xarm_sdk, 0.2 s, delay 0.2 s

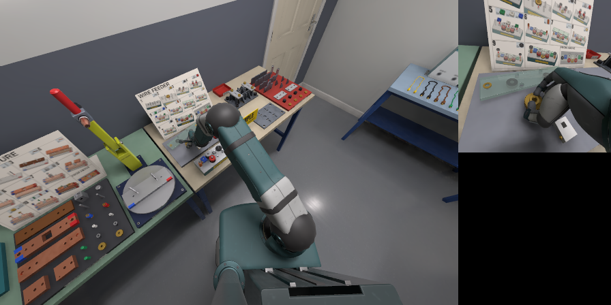R 582 415 28, -2 49 -87, 100 5 0, 8, tips 18 30 107, 18 62 108, 6 45 63. Base. Head -2 57. Camera 10 172 804, 54 -1 -84, -3 -100 0
arm.set_servo_cartesian([582.2, 414.9, 28.5, 180.0, -29.2, 92.7])
arm.set_gripper_position(71)
arm.move_thumb(18.0, 30.4, 106.8)
arm.move_index(17.8, 62.2, 108.1)
arm.move_middle(6.4, 44.6, 62.9)
base.move(0.0, 0.0, 0.0)
head.move(-1.5, 57.3)

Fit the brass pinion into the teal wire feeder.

arm.set_servo_cartesian([567.3, 410.6, 65.4, 179.9, -29.2, 93.2])
arm.set_gripper_position(0)
arm.move_thumb(18.0, 36.5, 103.8)
arm.move_index(18.9, 55.3, 105.2)
arm.move_middle(6.4, 44.6, 63.3)
base.move(-0.1, 0.0, 0.0)
